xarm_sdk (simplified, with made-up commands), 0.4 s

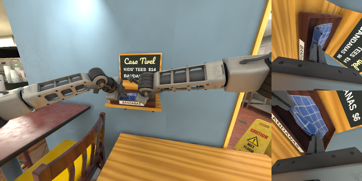R 626 -29 444, 86 -1 -52, 47 -41 78, 3. L 629 85 448, 74 -36 -57, 58 -10 81, 3. Base. Head 2 15. Camera 133 3 609, 97 3 -26, 3 -100 0
right.set_servo_cartesian([626.0, -28.5, 443.8, 123.3, -20.1, 76.6])
right.set_gripper_position(24)
left.set_servo_cartesian([629.1, 84.7, 447.6, 125.1, 7.7, 69.3])
left.set_gripper_position(26)
base.move(0.0, 0.0, 0.0)
head.move(2.0, 15.0)

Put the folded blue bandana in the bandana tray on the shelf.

right.set_servo_cartesian([622.3, -27.5, 443.0, 124.6, -21.0, 75.7])
right.set_gripper_position(45)
left.set_servo_cartesian([626.1, 85.3, 446.3, 133.1, 8.9, 70.4])
left.set_gripper_position(43)
base.move(0.0, -0.1, 0.0)
